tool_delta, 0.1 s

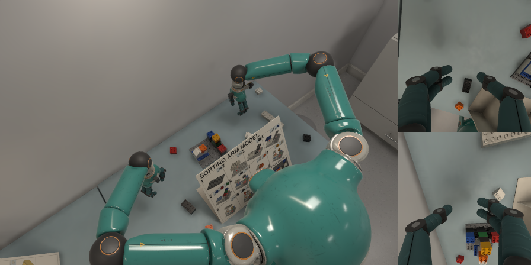R 93 1011 732, 0 100 0, 56 0 -83, 46, tips 0 -32 146, 12 31 147, -12 31 146. L -264 979 338, 0 100 0, 56 0 83, 46, tips 0 32 146, 12 -31 147, -12 -31 147. Base. Camera 1932, -8 86 51, 100 9 0

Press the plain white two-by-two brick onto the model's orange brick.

R543485500500500501500t500500500i500500500m500499500 L500500500500500500499t500500500i500501500m500500500 B500500500
